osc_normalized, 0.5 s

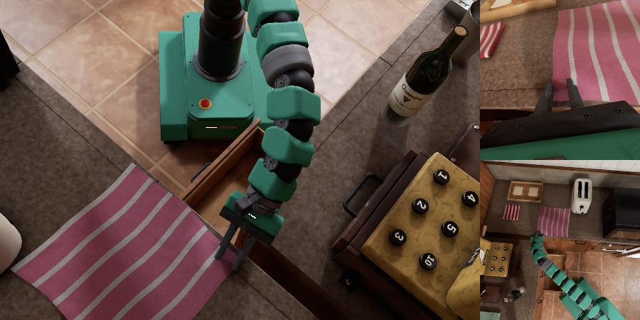R 944 -91 917, 63 -45 -63, -58 -81 0, 27. Camera 1171 -200 1874, -41 14 -90, 8 99 12

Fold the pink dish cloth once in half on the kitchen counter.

[0.000, -0.003, 0.007, 0.000, 0.000, 0.000, 0.57]
